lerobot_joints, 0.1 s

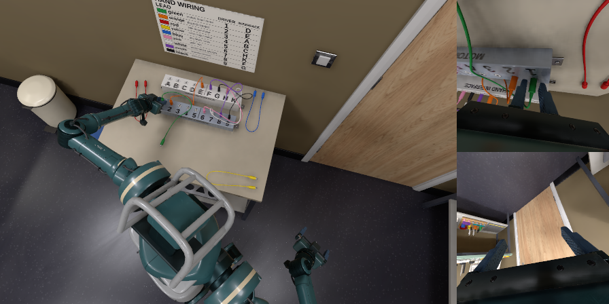R joints 80 88 -110 136 -160 49 -103, 410 -329 99, 71 0 -71, 0 100 0, 110. L joints 76 108 -111 102 59 -13 34, 360 611 62, 68 18 -71, -25 97 0, 24. Torso joints 391. Base. Camera 63 -134 1344, 26 24 -93, 74 -68 3
{"right_j1.pos": 80.0, "right_j2.pos": 88.5, "right_j3.pos": -109.6, "right_j4.pos": 136.3, "right_j5.pos": -159.7, "right_j6.pos": 49.3, "right_j7.pos": -103.2, "right_grip.pos": 100, "left_j1.pos": 76.2, "left_j2.pos": 108.0, "left_j3.pos": -110.6, "left_j4.pos": 102.2, "left_j5.pos": 58.5, "left_j6.pos": -13.3, "left_j7.pos": 34.1, "left_grip.pos": 22, "t1.pos": 390.8, "forward.pos": 0.0, "left.pos": 0.0, "turn_left.pos": 0.0}

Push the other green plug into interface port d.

{"right_j1.pos": 79.9, "right_j2.pos": 88.5, "right_j3.pos": -109.7, "right_j4.pos": 136.3, "right_j5.pos": -159.7, "right_j6.pos": 49.2, "right_j7.pos": -103.1, "right_grip.pos": 100, "left_j1.pos": 75.5, "left_j2.pos": 108.9, "left_j3.pos": -109.7, "left_j4.pos": 102.9, "left_j5.pos": 59.3, "left_j6.pos": -13.4, "left_j7.pos": 33.2, "left_grip.pos": 22, "t1.pos": 390.9, "forward.pos": -0.1, "left.pos": 0.2, "turn_left.pos": 0.0}
